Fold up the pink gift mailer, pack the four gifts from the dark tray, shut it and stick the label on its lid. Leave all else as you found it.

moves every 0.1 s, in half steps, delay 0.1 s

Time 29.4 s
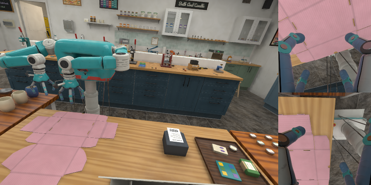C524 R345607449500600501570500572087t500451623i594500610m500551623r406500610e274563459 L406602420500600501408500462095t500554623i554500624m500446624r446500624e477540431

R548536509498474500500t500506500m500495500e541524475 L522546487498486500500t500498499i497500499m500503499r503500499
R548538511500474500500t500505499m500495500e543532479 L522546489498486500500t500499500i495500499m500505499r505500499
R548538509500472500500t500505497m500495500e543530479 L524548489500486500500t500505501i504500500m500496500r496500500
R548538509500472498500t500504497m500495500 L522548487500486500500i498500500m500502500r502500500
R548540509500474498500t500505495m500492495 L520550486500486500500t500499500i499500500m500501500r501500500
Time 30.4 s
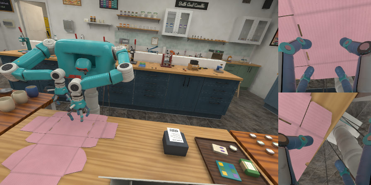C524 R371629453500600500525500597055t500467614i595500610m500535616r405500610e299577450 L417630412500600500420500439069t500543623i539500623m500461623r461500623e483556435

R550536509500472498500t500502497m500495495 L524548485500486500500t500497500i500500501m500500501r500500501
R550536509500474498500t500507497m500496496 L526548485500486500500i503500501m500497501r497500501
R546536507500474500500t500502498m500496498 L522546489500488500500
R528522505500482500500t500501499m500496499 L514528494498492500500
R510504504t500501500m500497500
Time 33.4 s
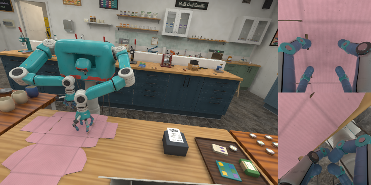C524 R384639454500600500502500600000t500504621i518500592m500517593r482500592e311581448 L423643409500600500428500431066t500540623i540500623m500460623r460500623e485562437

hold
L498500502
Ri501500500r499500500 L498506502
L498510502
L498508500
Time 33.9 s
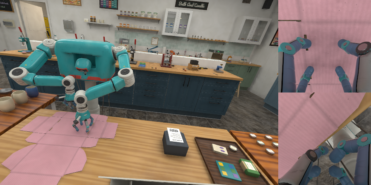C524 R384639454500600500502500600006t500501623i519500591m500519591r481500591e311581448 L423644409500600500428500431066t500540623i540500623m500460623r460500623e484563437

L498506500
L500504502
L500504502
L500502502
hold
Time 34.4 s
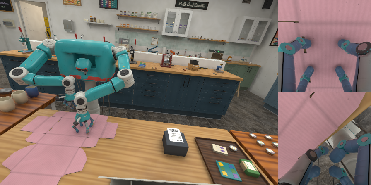C524 R384639454500600500502500600006t500501623i519500591m500519591r481500591e311581448 L423646408500600500428500431066t500540623i540500623m500460623r460500623e483564437

hold
hold
hold
hold
hold
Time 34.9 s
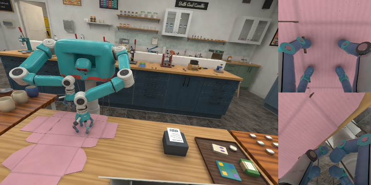C524 R384639454500600500502500600006t500501623i519500591m500519591r481500591e311581448 L423646408500600500428500431066t500540623i540500623m500460623r460500623e483564437

hold
hold
hold
hold
hold
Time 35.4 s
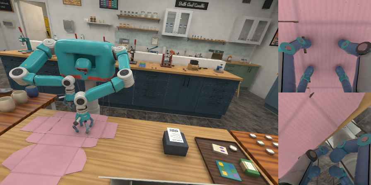C524 R384639454500600500502500600006t500501623i519500591m500519591r481500591e311581448 L423646408500600500428500431066t500540623i540500623m500460623r460500623e483564437

hold
hold
hold
hold
hold
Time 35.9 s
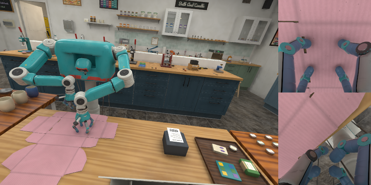C524 R384639454500600500502500600006t500501623i519500591m500519591r481500591e311581448 L423646408500600500428500431066t500540623i540500623m500460623r460500623e483564437

hold
hold
R498498502498486500500 L500502506
R498498504498472502500 L500502508
R498498506498466502500 L500502512
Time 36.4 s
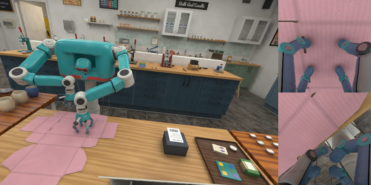C524 R383639455500600499492501600006t500501623i519500591m500519591r481500591e312580448 L423646409500600500428500431066t500540623i540500623m500461623r461500623e483564437

R500498508498464502500 L502502514
R498496506498464502500 L502502514
R498496506500466502500 L502502514i499500500r498500500
R498498506500466502500 L500502514m500498501
R498498506498466500500 L500500514
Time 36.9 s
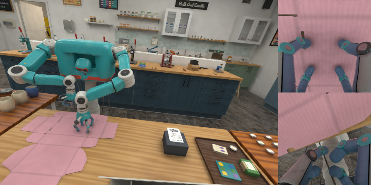C524 R383639456498600498460501591006t500501623i519500591m500519591r481500591e313576445 L423646411500600499428499431064t500540623i540500623m500462623r461500623e485564438

R500498508498466500500 L500500514m500497501
R498498508498466502500 L500500512
R500496506498466502500 L502500512i499500500m500496501r500500501
R500496504498466502500 L502502512
R498498506498466502500 Li499500500m500495501r501500500
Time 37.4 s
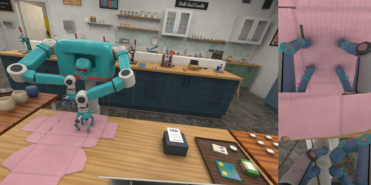C524 R383639457498600496432502574006t500501623i519500591m500519591r481500591e314573443 L423646413500600500428500431064t500540623i540500623m500462623r460500623e485565438

R498498506500466502500
R498496506500466502500 Lm500495500
R500496506498466500500 Li501500500m500494500r499500500
R500496506498466500500e508480490
R498498506498466502500
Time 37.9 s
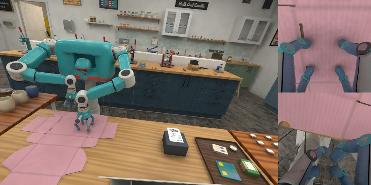C524 R382640459499600494412502548006t500501623i519500591m500519591r481500591e316569441 L423646414500600500428500431067t500540623i540500623m500460623r461500623e485565438

R500496506498466502500 Lm500496501
R498496506498466502500
R498498506498466502500 Lm500497501
R498498506500466502500
R500496504498466502500 Li500500501r498500501
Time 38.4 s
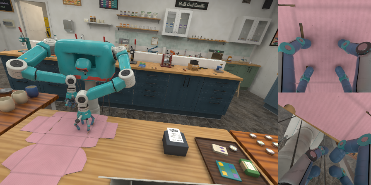C524 R382640460499600492402500518006t500501623i519500591m500519591r481500591e318565439 L423646414500600500428500431067t500540623i540500623m500459623r461500623e485565438

R500498504498466502500 Lm500497501
R500500506498466502500
R500502506498466504500 Lm500498501
R502502506498466506500 L502502504i500500499
R502502506496466506500
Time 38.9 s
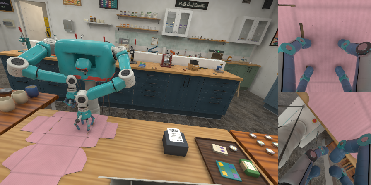C524 R382641461499599490401497485006t500501623i519500591m500519591r481500591e321562438 L423646414500600500428500431067t500540623i540500624m500459623r461500623e485565438

R500504506496466506500 Lr497500500
R500504506498466506500 Lm500498500
R502502504498466506500
R502502506496466506500 Lm500498500
R502504506496466506500
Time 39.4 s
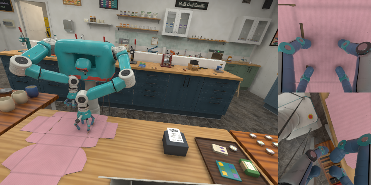C524 R382642462497599486411491454006t500501623i519500591m500519591r481500591e327559437 L423646414500600500428500431067t500540623i540500623m500460623r460500623e485565438

R502504506496466506500
R500504506496468506500 Li500500501m500499501
R500502506498468506500
R500502506498466506500e526482497
R502502504496466506500 Lr499500500
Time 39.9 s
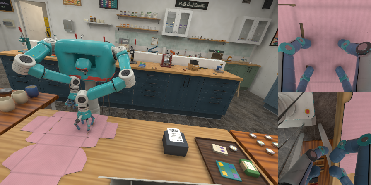C524 R382644463496598482431485429006t500501623i519500591m500519591r481500591e333556436 L423646414500600500428500431067t500540623i540500623m500460623r459500623e486565438

R502504506496466506500
R500504506498466506500
R500504506498466506500
R502504506496466506500
R502504504496466506500 Lm500499500r500500501
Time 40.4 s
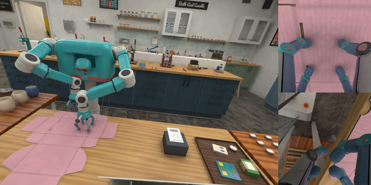C524 R382646465497598478458479412006t500501623i519500591m500520591r481500591e339553436 L423646414500600500428500431066t500540623i540500623m500460623r459500623e485565438

R500502504496466506500 Lr501500500
R500502506498468506500
R500502508498466506500 Li500500499r501500500
R500502504496466506500 Lm500500501
R502502504496468506500
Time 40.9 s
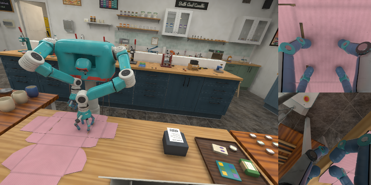C524 R383648466499597475489475404006t500501623i519500591m500519591r481500591e345551437 L423646414500600500428500431067t500540623i540500623m500460623r459500623e486565438

R500500504498482504500
R500498502500494502500 Li500500501r501500500
hold
Lr501500500
R500496500
R492488492496500500500 Lm500499500
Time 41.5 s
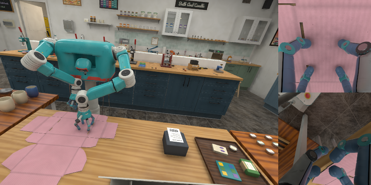C524 R383648466499597474498474403006t500501623i519500591m500519591r481500591e347550437 L423646414500600500428500431066t500540623i540500623m500460623r460500623e485565438

R482482482494500500500
R478480481494500500500
R478482483494500500500
R482490480
R485498478
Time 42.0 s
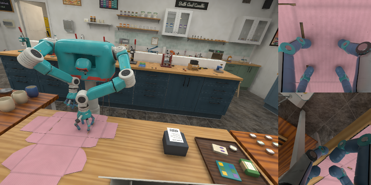C524 R378644461499595469499469405006t500501623i519500591m500519591r481500591e343546435 L423646414500600500428500431066t500540623i540500623m500460623r460500623e486565438

R489504478
R492504482
R494504490
R498506498
R500506502 Li500500499
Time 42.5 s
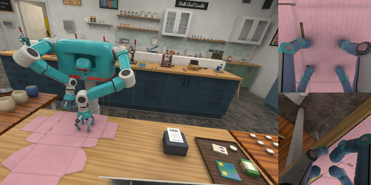C524 R375646457499595469498469405006t500501623i519500591m500520591r481500591e340545435 L423646414500600500428500431066t500540623i540500623m500460623r460500623e486565438

R500504502
R500502500
Rt500498501
Rt500497502 Li500500501
hold
Rt500496503
R500498498t500495503
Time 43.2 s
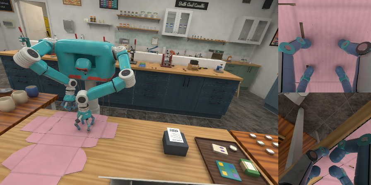C524 R375647457499595469498469405004t500503622i519500591m500519591r481500591e340546435 L423646414500600500428500431066t500540623i540500623m500460623r460500623e486565438

R502500494
R502500492t500494503
R500500492
R500500492t500494503
R500502490t500494503
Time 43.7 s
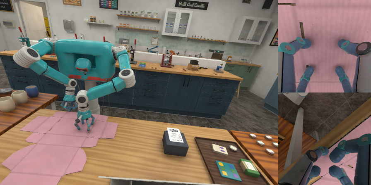C524 R376647456499595469498469405005t500501622i519500591m500520591r481500591e340545435 L423646414500600500428500431066t500540623i540500623m500460623r460500623e486565438

R500502490 Lr501500501
R500502488t500494504
hold
hold
Rt500494503
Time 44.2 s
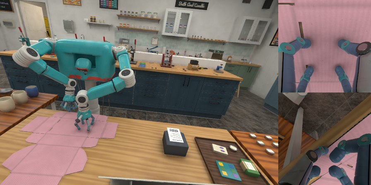C524 R376647455499595469499469405006t500500623i519500591m500520591r481500591e339545435 L423646414499600500428499431066t500540623i540500623m500460623r461500623e486565438

Lr499500500
Li499500500
R500502492t500494503
R500500490
R500496490t500494503 Lr498500500
R500494490
R500492492t500497501
R500490492
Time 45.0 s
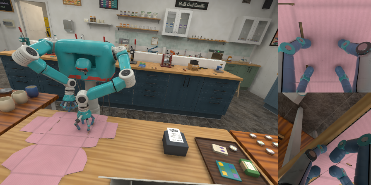C524 R376646454499595469498469405011t500496625i519500591m500519591r481500591e339543434 L423646414500600500428500431066t500540623i540500623m500460623r461500623e486565438

R500486494 Li499500499
R500484496 Lm500500501r498500500
R500488498t500505498
Rt500505498 Li500500501
Rt500505498
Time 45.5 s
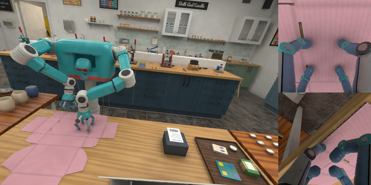C524 R376643453499595469498469405010t500496625i519500591m500520591r481500591e338541434 L423646414500600500428500431066t500540623i539500622m500460623r460500623e485565438

Lr500500501
Lr501500500
Li501500500
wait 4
Rt500491503i504500509m500502508r496500509
Rt500468508i525500527m500515525r475500527 Lm500501500
Rt500446505i553500528m500537532r447500528
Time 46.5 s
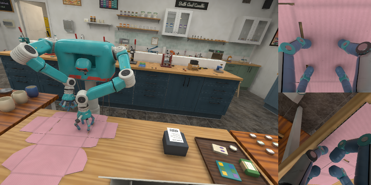C524 R376643452499595469498469405012t500495625i521500596m500521596r479500596e338541434 L423646414500600500428500431066t500540623i540500623m500460623r460500623e485565438

Rt500443498i563500513m500545523r437500513
Rt500461494i550500496m500539508r450500496
Rt500477493i527500489r473500489
Ri512500492r488500492
Ri508500494r492500494
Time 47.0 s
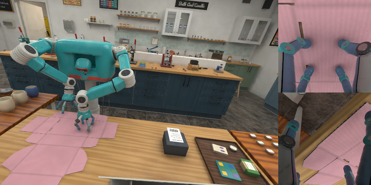C524 R376643453499595469498469405126t500431625i589500614m500571624r411500614e338541434 L423646414500600500428500431066t500540623i540500623m500460623r460500623e485565438

Rt500502499i506500496m500497500
R500498498504500500500t500505500m500495500r496500497 Li501500500
R500498494508500500500t500508500i501500499m500493500
R500500492512500500500t500511500m500489500e494484498
R500500492512500500500t500510499m500489499
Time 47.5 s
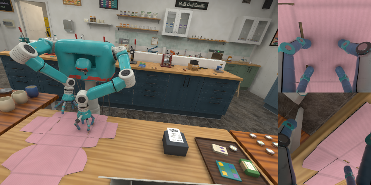C524 R375644452499596473498473404117t500435624i596500609m500565624r404500608e337539434 L423646414500600500428500431066t500540623i540500623m500460623r460500623e485565438

R500500492512500500500t500507499m500490499
R500500494512500500500t500505500m500489500
R500502494512500500500t500505500m500488500
R500502492512500500500t500506500m500488499 Lr500500501
R500500492512500500500t500507500m500488495
